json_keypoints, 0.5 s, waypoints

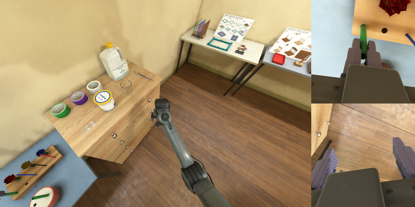R 545 0 904, 0 0 -100, 0 -100 0, 94. L 56 804 884, 0 0 -100, 88 -48 0, 12. Base. Camera 230 6 1594, 55 5 -83, 9 -100 0
{"right": {"points": [545.4, 0.0, 1024.4, 545.4, 57.0, 904.4, 545.4, -57.0, 904.4]}, "left": {"points": [56.5, 803.8, 1003.8, 70.2, 795.9, 883.8, 42.0, 811.3, 883.9]}, "base": [0.0, 0.0, 0.000]}

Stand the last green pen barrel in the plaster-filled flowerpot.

{"right": {"points": [545.2, 0.2, 1024.3, 545.3, 57.2, 904.3, 545.3, -56.8, 904.3]}, "left": {"points": [51.2, 777.3, 1085.3, 59.9, 772.2, 965.3, 42.3, 781.8, 965.3]}}
